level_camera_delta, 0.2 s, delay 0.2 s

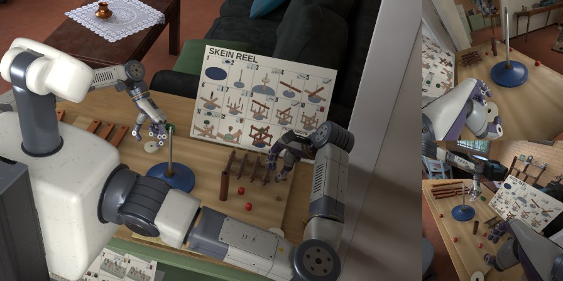R 219 997 1091, -33 94 -8, -25 0 97, 30, tips 14 24 125, 24 69 126, 7 69 125, -10 40 66, -22 39 59. L -132 1166 1385, -16 90 -40, -93 0 36, 30, tips 16 -16 114, 15 -79 117, 6 -43 74, -10 -40 66, -21 -39 59. Base. Camera 1928, 4 64 77, 100 -6 0

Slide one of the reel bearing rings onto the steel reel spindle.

R500500500500500500501t500500500i500501500r500500500l501500500 L508500509500489500499t500499496i501504492m501500500r500500499l500500499 B500500500
